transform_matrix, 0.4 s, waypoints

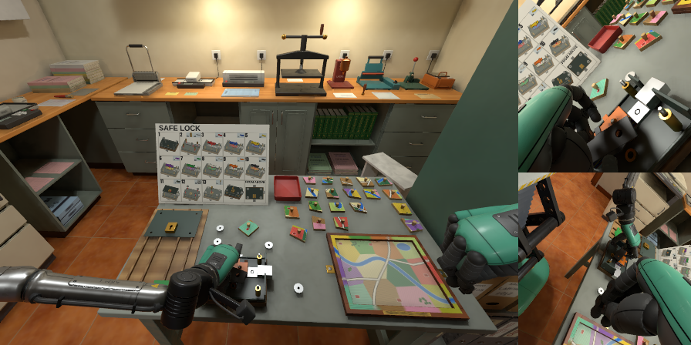R 296 -260 1082, 0 0 -100, -3 100 0, 0, tips 15 59 118, 22 44 122, 5 40 120, -10 42 57, -21 42 51. L 391 114 862, 22 1 -98, -95 22 -21, 27, tips 16 -18 106, 16 -76 107, 6 -43 74, -10 -40 66, -21 -39 60. Base. Head 6 34. Camera 110 10 1397, 80 9 -60, 11 -99 -1
right matrix: -1.000 -0.025 0.000 0.296 -0.025 1.000 -0.003 -0.260 0.000 -0.003 -1.000 1.082; gripper: 0.000; thumb: 0.015 0.059 0.118; index: 0.022 0.044 0.122; middle: 0.005 0.040 0.120; ring: -0.010 0.042 0.057; little: -0.021 0.042 0.051
left matrix: -0.216 -0.952 0.217 0.391 -0.975 0.223 0.006 0.114 -0.054 -0.210 -0.976 0.862; gripper: 0.027; thumb: 0.016 -0.018 0.106; index: 0.016 -0.076 0.107; middle: 0.006 -0.043 0.074; ring: -0.010 -0.040 0.066; little: -0.021 -0.039 0.060
base: 0.000 0.000 0.000
head: 0.110 0.591

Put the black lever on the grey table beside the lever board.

right matrix: -1.000 -0.025 0.000 0.296 -0.025 1.000 -0.004 -0.260 0.000 -0.004 -1.000 1.082; thumb: 0.017 0.064 0.116; index: 0.021 0.040 0.121; middle: 0.005 0.041 0.120
left matrix: -0.215 -0.952 0.216 0.394 -0.975 0.222 0.006 0.114 -0.054 -0.210 -0.976 0.850; gripper: 0.026; thumb: 0.016 -0.017 0.106
